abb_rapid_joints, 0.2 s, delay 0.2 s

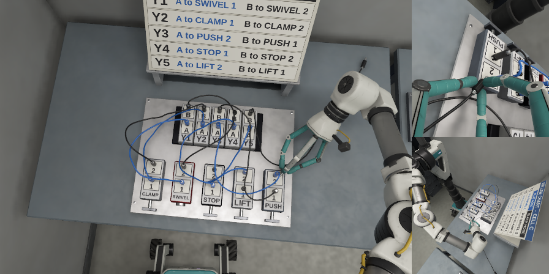R joints 73 44 -99 45 -54 105 97, 480 -288 53, -59 47 -66, 29 88 38, 11, tips 0 -12 199, 8 6 198, -11 8 199. Torso joints 386. Base. Camera 310 -67 1083, 24 1 -97, 2 -100 -1
MoveAbsJ [73.4,44.5,-98.7,45.0,-54.5,105.3,97.0], vmax, fine, tool0;
g_MoveTo 11.0;
Set_thumb [0.0,-11.9,199.1];
Set_index [8.4,6.1,198.3];
Set_middle [-10.5,8.3,199.4];
Set_torso [385.7];
Set_base [0.0,0.0,0.0];

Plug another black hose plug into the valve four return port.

MoveAbsJ [73.1,44.3,-98.8,44.6,-54.6,105.1,96.7], vmax, fine, tool0;
g_MoveTo 15.2;
Set_thumb [0.0,-14.9,199.1];
Set_index [9.4,5.5,198.3];
Set_middle [-13.5,8.3,199.4];
Set_base [-0.1,0.0,0.0];
